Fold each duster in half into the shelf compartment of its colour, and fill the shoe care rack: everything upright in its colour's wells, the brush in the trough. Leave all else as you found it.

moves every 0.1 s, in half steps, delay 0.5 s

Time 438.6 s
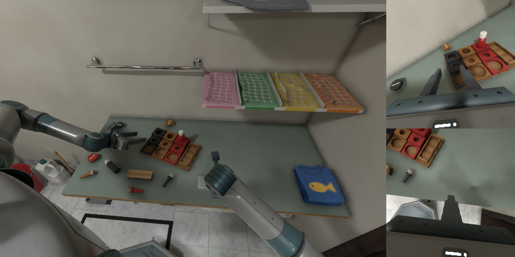C545 R518675337503593537599500490000e572635253 L418682419547562563577505437064e305607382

L387498510484514513500
L387500510484514513500
L384500509483514514500
L388500509484514515500e470486448
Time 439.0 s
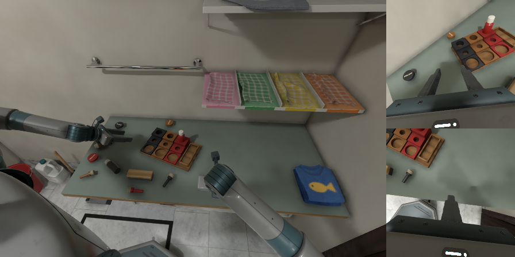C545 R518675337503593537599500490000e572635253 L398683421546572552572505430064e290597369

L396506509484514515500e479492461
L408516506484512513500
L430532503488508510500
L453544502
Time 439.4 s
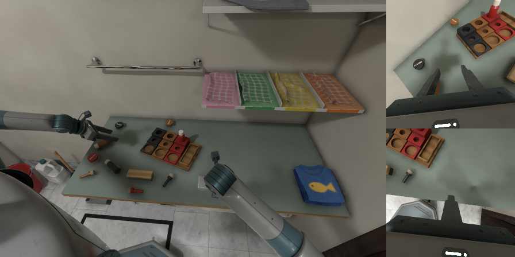C545 R518675337503593537599500490000e572635253 L378683423544580541566503425068e281592357

L476546499498502504500
L490538499
L496524498
hold
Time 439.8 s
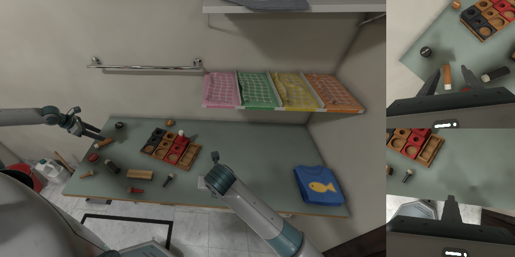C545 R518675337504593537599500490000e572635253 L361685425540587530560500420068e278591351

L501502497500500500500
L501498497
hold
hold
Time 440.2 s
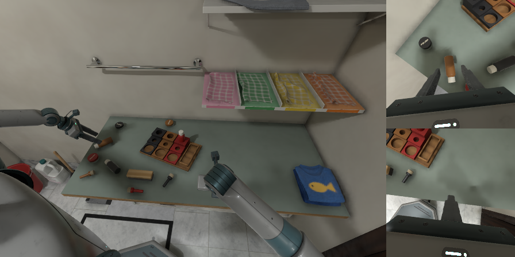C545 R518675337504593537599500490000e572635253 L356693425538588528558500419068e279592353

L501502497
L502508499500500500503
L502518499
L503526501500500500495
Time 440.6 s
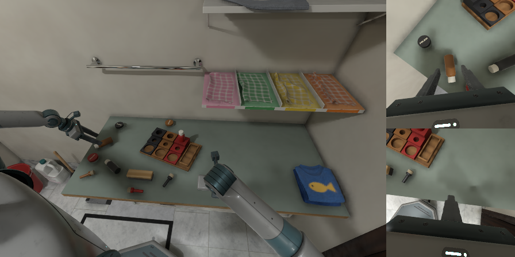C545 R518675337504593537599500490000e572635253 L356694425538588527558500419068e279592353

L503534501
L502540503
L502538503
L501534502
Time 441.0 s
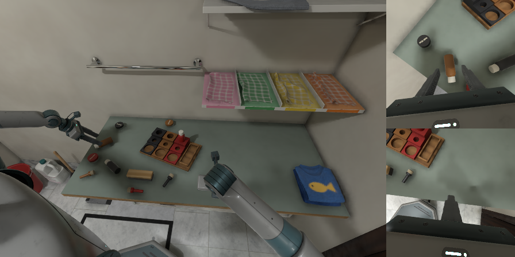C545 R518675337504593537599500490000e572635253 L356695425539588527558500419071e280592354

L503524501
L502518499
hold
hold
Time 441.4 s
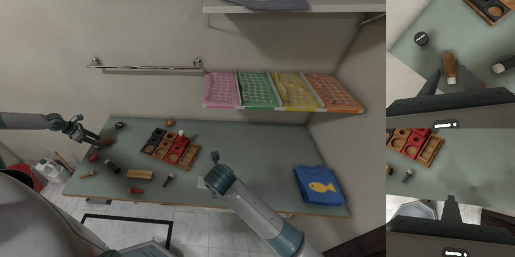C545 R518675337504593537599500490000e572635253 L356702426539588527558499419065e282594358

hold
hold
hold
L503498498
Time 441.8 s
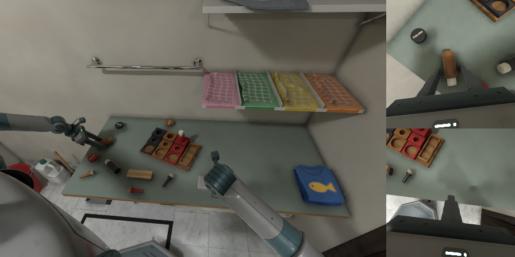C545 R518675337504593537599500490000e572635253 L357706426538588527558500419065e283595360

L505496497
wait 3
L501498497500500500460
L501498497500500500460
L501498497500500500460
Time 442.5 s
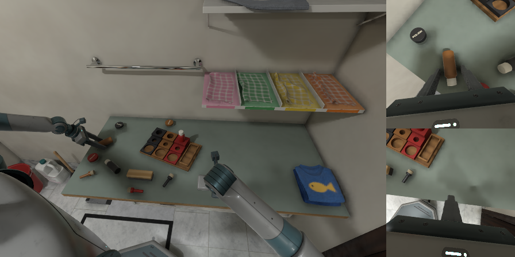C545 R518675337504593537599500490000e572635253 L357706426538588527558500419065e283595360

L501498497501500502490
L501498497501500502490
L501498497500500500490
hold
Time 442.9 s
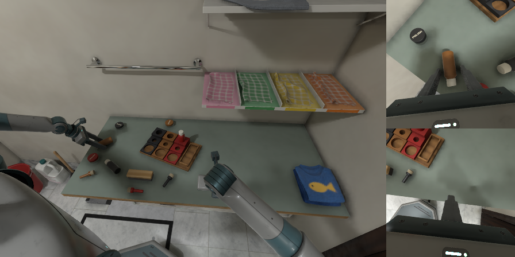C545 R518675337504593537599500490000e572635253 L357706426538588527558500419037e283595360

hold
hold
hold
hold
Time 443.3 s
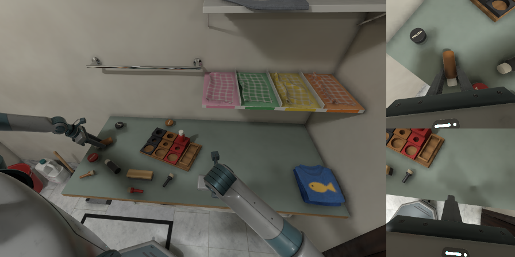C545 R518675337504593537599500490000e572635253 L357706426538588528558500419037e283595360

L501486497
L501472497
L506454498503502501500
L511442498504504502500
L519442500510512508500
L527448501514522515500
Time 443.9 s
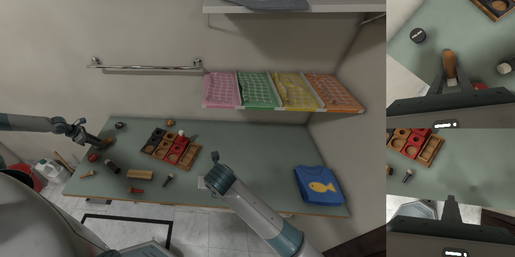C545 R518675337504593537599500490000e572635253 L357706426538588527559500419037e283595360

L535458503519528518500
L541466504522530519500
L544472502523528521500
L546474501523528521500
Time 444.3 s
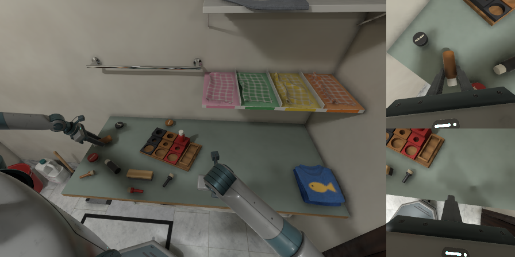C545 R518675337504593537599500490000e572635253 L358699426538588528557501418037e281593357

L546476501522528519500
L543476500522530519500
L543476500522530519500
L542474501522530519500
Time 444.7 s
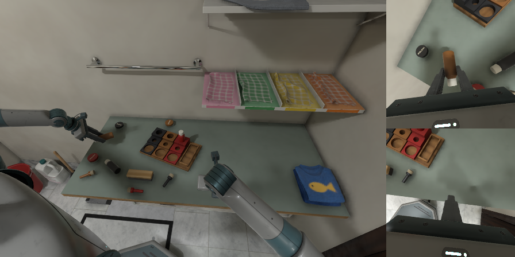C545 R518675337504593537599500490000e572635253 L364692427533589532543516411037e283593359

L543474503523530521500e523502535
L544474502523530521500
L546474501523530521500
L546476501522530519500
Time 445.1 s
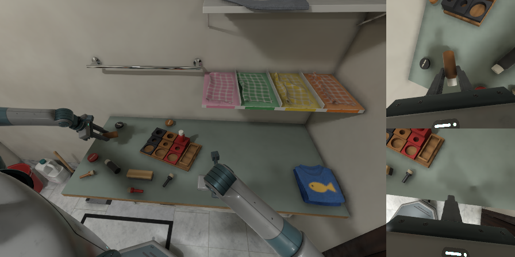C545 R518675337504593537599500490000e572635253 L371689427529588538524532408037e286594363

L546474501522528519500
L546474501522528519500
L546474501522528519500
L544476502522530519500
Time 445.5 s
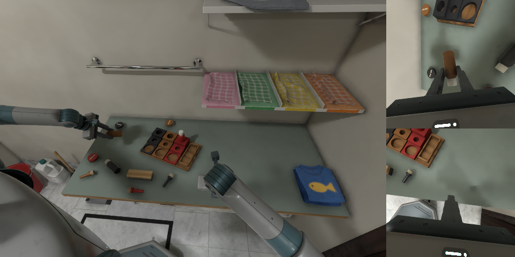C545 R518675337504593537599500490000e572635253 L379685428526586545503546411037e290595368

L544476502522530519500
L546476501523530521500
L546478501523530521500
L549480501523530521500
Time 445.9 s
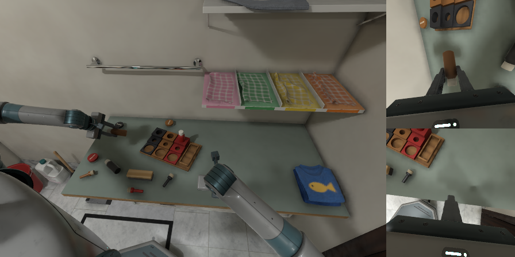C545 R518675337504593537599500490000e572635253 L387681429524582552482556419037e294596374

L552486502522530519500
L554490503522528519500
L555496504522528519500e551504541
L557496503522530519500e551506538
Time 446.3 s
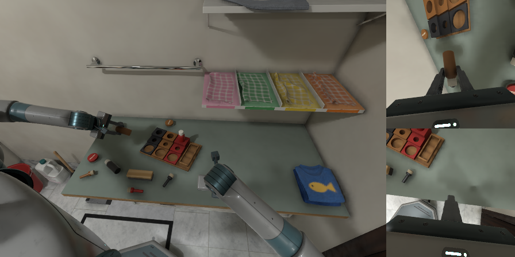C545 R518675337504593537599500490000e572635253 L395677430524578558461563432037e300597379

L557496503523530521500
L557496503523530521500
L558496500522530519500
L556496501522530519500
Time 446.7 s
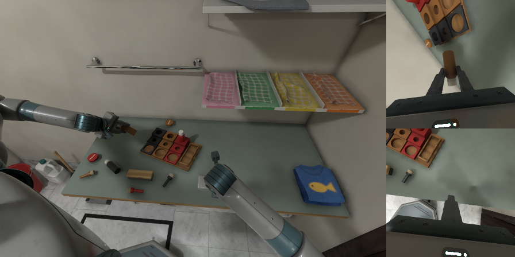C545 R518675337504593537599500490000e572635253 L403675430526573563443565449037e307599385

L556496501522530519500
L556496501522528519500
L556496501522528519500
L558498500523530521500
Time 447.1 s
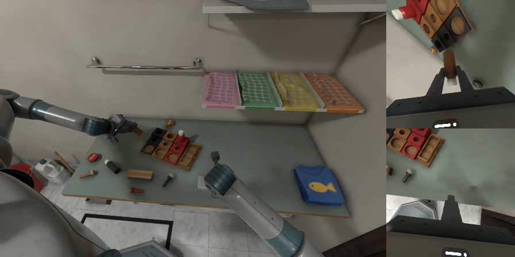C545 R518675337504593537599500490000e572635253 L413675431529567568428562469037e315600391

L556498501523530521500e553498525
L558498500522530519500
L558498500522530519500
L559498502522530519500
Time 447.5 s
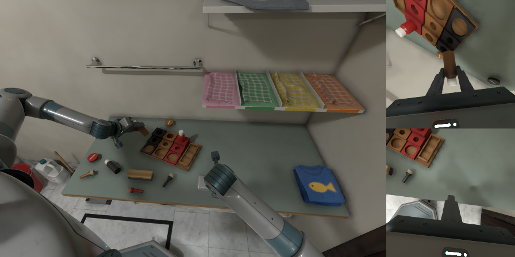C545 R518675337504593537599500490000e572635253 L423675432534562571417556491037e323602395

L558498500522530519500
L558498500520528520500
L558498500523528521500
L558498500523530521500
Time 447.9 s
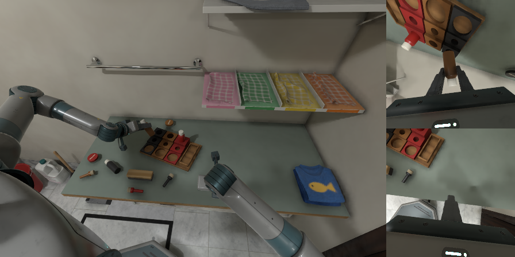C545 R518675337504593537599500490000e572635253 L433675433539557572411545513037e332602399

L558498500522530519500
L558498500522530519500
L555500500522530519500
L554506498520528520500e552484514
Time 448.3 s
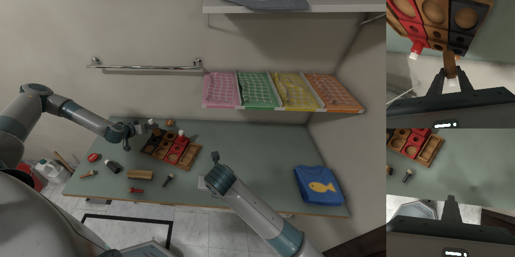C545 R518675337504593537599500490000e572635253 L443675433545553572411531533037e340602402

L545516499518524517500
L536524500513520513500
L522528500510512508500
L512526500
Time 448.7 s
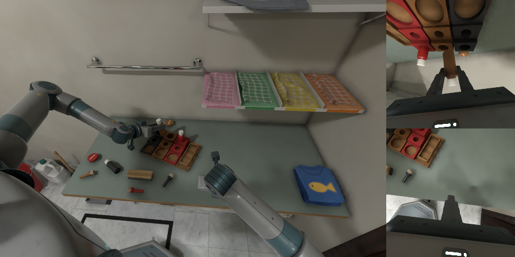C545 R518675337504593537599500490000e572635253 L454675434552549570416515552037e348601404

L503516498
L501506497500500500500
hold
hold
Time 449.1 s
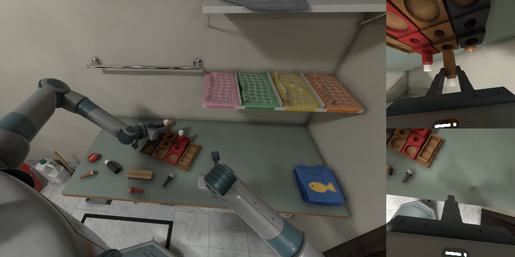C545 R518675337503593537599500490000e572635253 L461679434557547567423501564037e354600406

hold
hold
hold
L497498499
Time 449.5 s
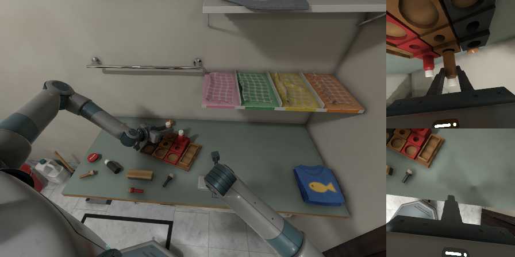C545 R518675337503593537599500490000e572635253 L462682434557547567424499565037e355602406

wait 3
L498500501
L498502501
L498506501
L499508498
L499510498
L499510498
L499512498
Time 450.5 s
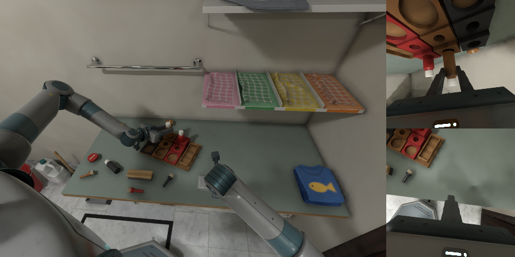C545 R518675337503593537599500490000e572635253 L462682434557547567424500565037e355602406

L498512497
L498512497
L499510498
L499512498
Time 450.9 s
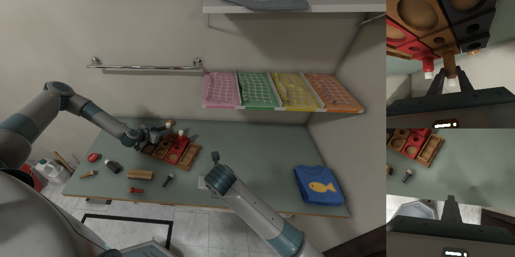C545 R518675337503593537599500490000e572635253 L462684435557547567424500565037e355604406

L499512498
L499512498
L499512498
L499512498
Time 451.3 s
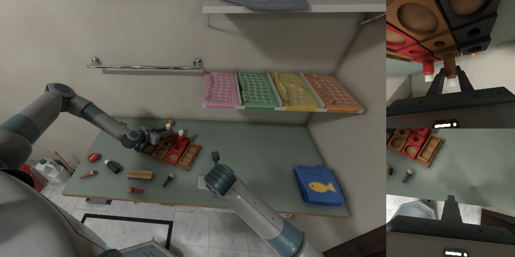C545 R518675337503593537599500490000e572635253 L462686434557547567424500565037e356606405

L499512498
L499512498
L498508497
L498504497
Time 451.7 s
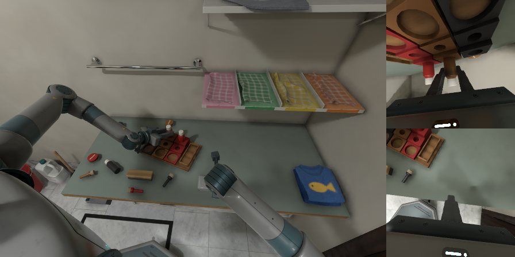C545 R518675337503593537599500490000e572635253 L462688434557547567424500565037e356607405

L499498498
hold
hold
hold
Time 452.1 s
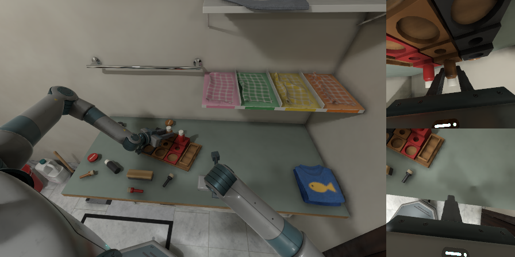C545 R518675337503593537599500490000e572635253 L462691434557547567424500565037e357609405

hold
hold
L499498498500500500514
hold
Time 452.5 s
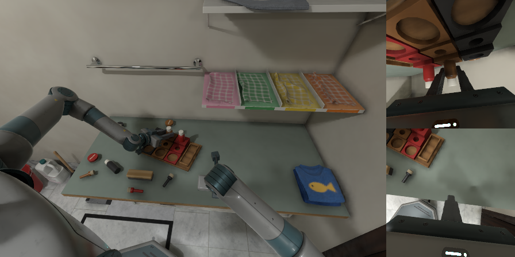C545 R518675337503593537599500490000e572635253 L462691434557547567424500565037e357609405

hold
hold
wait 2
L492488491
L485478484
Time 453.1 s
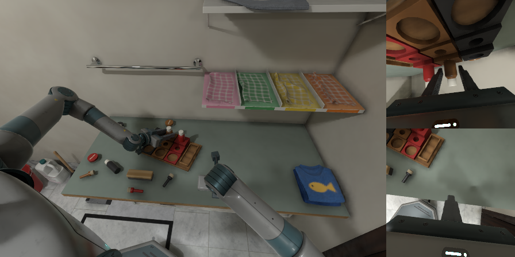C545 R518675337503593537599500490000e572635253 L462691434557547567424500565051e357609405

L473464470
L464456459
L455450450497498499500
L448454450494496499504
L447464456486490500500
L448478465477484498500e468472495
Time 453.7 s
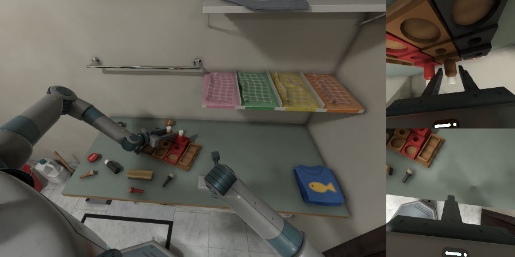C545 R518675337503593537599500490000e572635253 L460688432557547567424500565051e354607405

L450492471472478497500
L449502474469476496500
L449506476467476498500
L450506478467476498500
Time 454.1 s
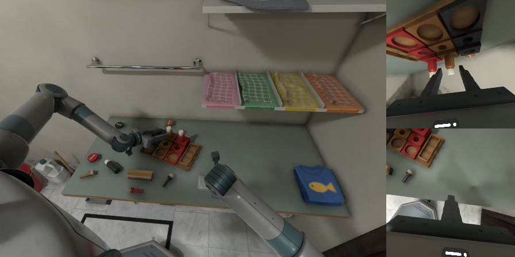C545 R518675337503593537599500490000e572635253 L452681424556549567422502563055e346603404

L450504475467476498500
L450504475467476498504
L452504474467476498500
L452506474467476498500
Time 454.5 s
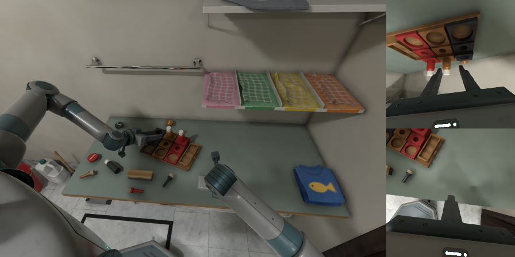C545 R518675337503593537599500490000e572635253 L443680420548560564415514551055e340600403

L452504474467478498500
L453504476467478498500
L453504476467476498500
L452506474467476498500
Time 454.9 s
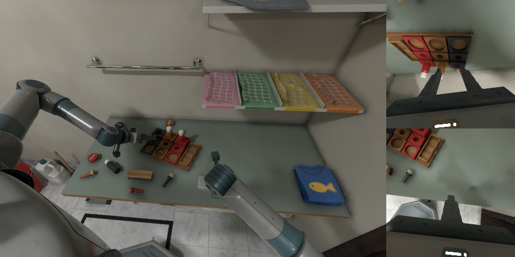C545 R518675337503593537599500490000e572635253 L435681416540571558409524534059e334597401

L452504474467476498500
L452504474466476496504e458480480
L452504474467476498500
L452502474467476498500
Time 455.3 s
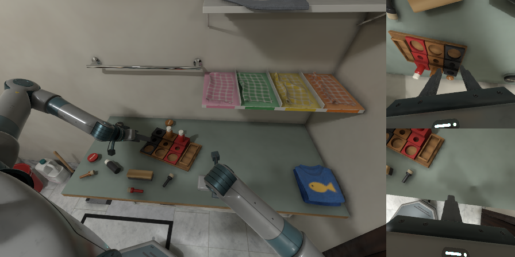C545 R518675337503593537599500490000e572635253 L427682412534581548406530516059e327594398

L454502473467478498500
L454502473467478498500
L452504471467476498500
L455506472467476498500
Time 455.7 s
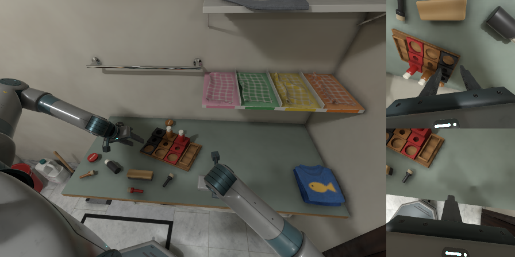C545 R518675337503593537599500490000e572635253 L418683408530588536406534496063e320591394

L455504472467476498500
L456502474467476498504
L457500471469478496500
L455502472469476496500
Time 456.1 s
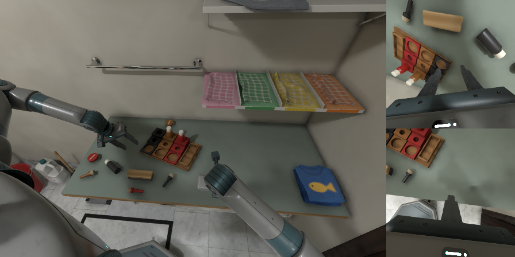C545 R518675337503593537599500490000e572635253 L410684403528594522408533477063e312590389

L455500472467476498500
L455500472466476496500
L455498472466478496500
L455498472466478496500
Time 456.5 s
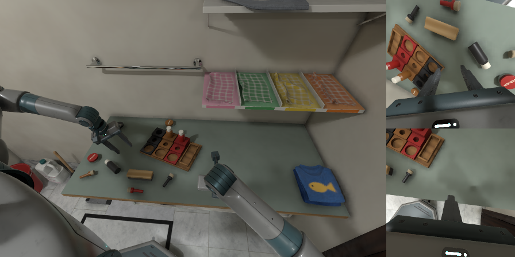C545 R518675337503593537599500490000e572635253 L403685399527596508414528458067e305590384

L455498472467478498500
L458498473467476498504
L460502471467476498500
L462510475470478498497
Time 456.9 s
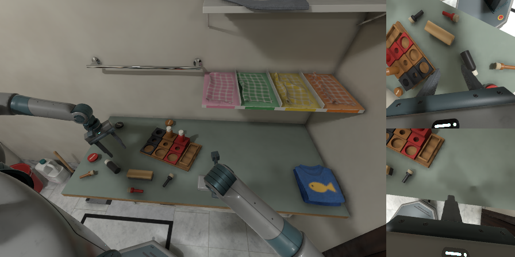C545 R518675337503593537599500490000e572635253 L395686394529595493421520442067e298591378

L470522479474482498500
L477532487483488499500
L486534490490492499500e505500508
L493528493
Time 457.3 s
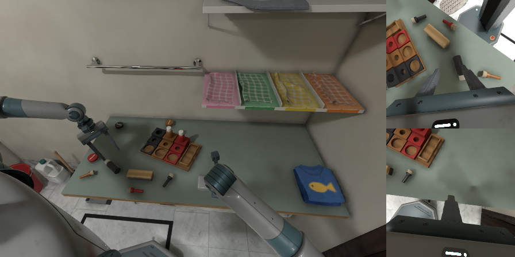C545 R518675337503593537599500490000e572635253 L387686390533592479431509428071e292592372

L497516495
hold
hold
hold
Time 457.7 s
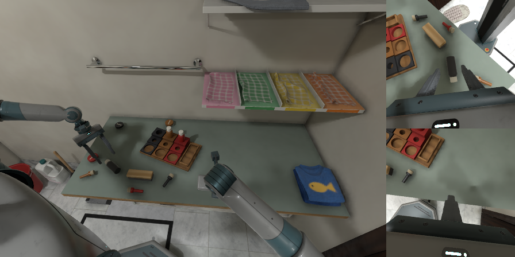C545 R518675337504593537599500490000e572635253 L383691387536588471437500422068e291593370

hold
hold
hold
L502498499
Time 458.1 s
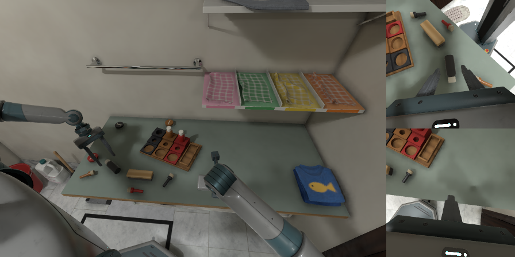C545 R518675337504593537599500490000e572635253 L382693387537588471438500422068e292593371

hold
hold
L501498497
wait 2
L501504497
L501510497500500500503
L499520496
L499528496500500500495
L498538497
L499544498
L502544499
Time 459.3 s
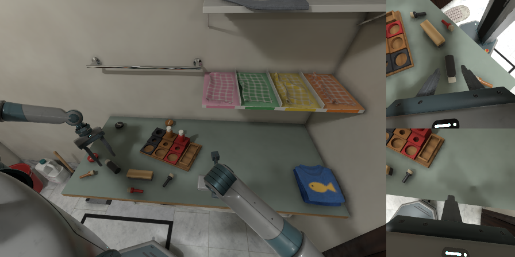C545 R518675337504593537599500490000e572635253 L383694387537588470438500422071e292593371

L503538498
L503528498
L502520496502500499503
L502510496
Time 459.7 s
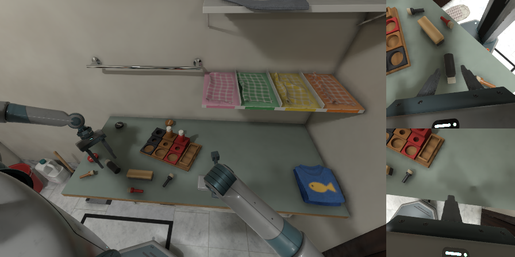C545 R518675337504593537599500490000e572635253 L382700387537588470438499422066e294594373

hold
L502498499501500502496
hold
L501498497
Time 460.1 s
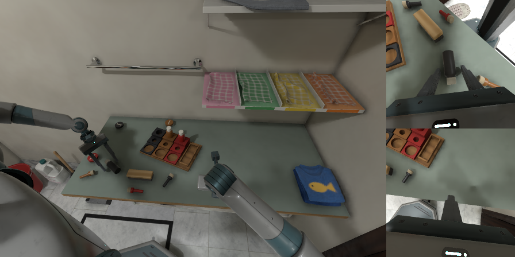C545 R518675337504593537599500490000e572635253 L383706387537588470438500422067e296596376

hold
hold
hold
L499498498500500500460
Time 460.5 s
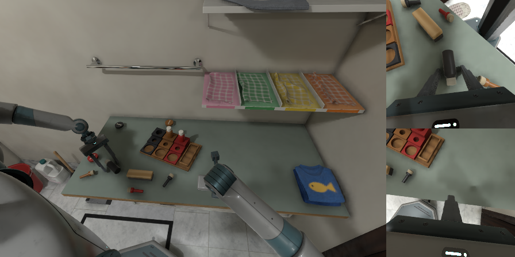C545 R518675337504593537599500490000e572635253 L383706387537588471438500422065e297596376

L499498498500500500460
L501498497500500500460
L502498499500500500463
hold
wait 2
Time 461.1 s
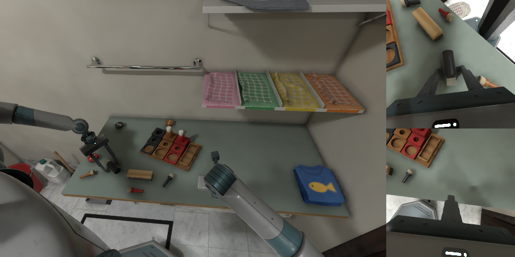C545 R518675337504593537599500490000e572635253 L383707386536588471438500422047e297596376

L501486497
L502472499
L503452501502502499500
L505442504504504499500
L512442511513510501500
L519450518522516500500
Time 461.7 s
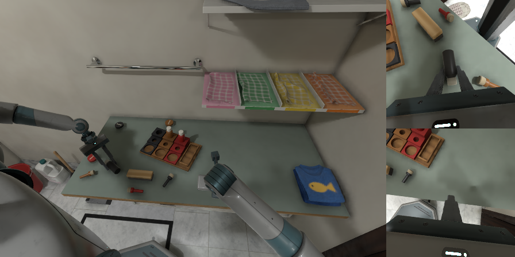C545 R518675337504593537599500490000e572635253 L383707387536588470438499422037e297596376

L525462524529522500500
L529470529532524501500
L531474530533524502500
L533476528534524501500
